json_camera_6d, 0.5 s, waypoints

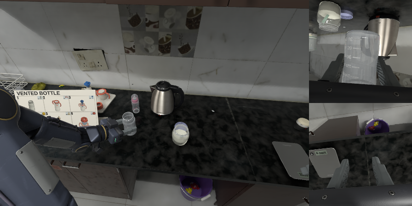R 484 208 443, 4 59 80, -99 -10 12, 41. L -115 101 686, 71 -14 69, -65 -52 56, 56. Base. Head 7 43. Camera 738, 0 -73 -68
{"right": {"position": [0.484, 0.208, 0.443], "rotation": [-0.148, 0.799, -0.583, -0.988, -0.097, 0.118], "gripper": 0.041}, "left": {"position": [-0.115, 0.101, 0.686], "rotation": [-0.284, 0.843, 0.457, -0.646, -0.521, 0.558], "gripper": 0.056}, "base": [0.000, 0.000, 0.000], "head": [0.122, 0.751]}

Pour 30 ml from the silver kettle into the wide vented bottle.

{"right": {"position": [0.404, 0.140, 0.516], "rotation": [-0.162, 0.878, -0.450, -0.984, -0.114, 0.134], "gripper": 0.041}, "left": {"position": [-0.121, 0.072, 0.653], "rotation": [-0.333, 0.797, 0.504, -0.469, -0.603, 0.645], "gripper": 0.046}, "base": [0.000, 0.000, 0.000], "head": [0.121, 0.751]}
